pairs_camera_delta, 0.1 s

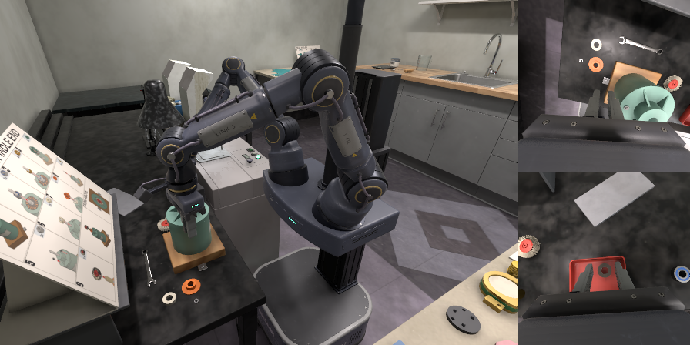R -337 35 1062, -47 86 19, -48 -43 76, 40. L -170 141 659, 0 87 49, -62 -39 69, 14. Base. Camera 1366, 0 -87 -49

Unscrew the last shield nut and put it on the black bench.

R: position x=+0 y=+0 z=+0 rotation rx=+0.1 ry=+0.0 rz=+0.0 | L: position x=-3 y=-27 z=+11 rotation rx=-0.1 ry=+7.6 rz=+4.2 | base forward=+0 left=+0 turn_left=+0.0
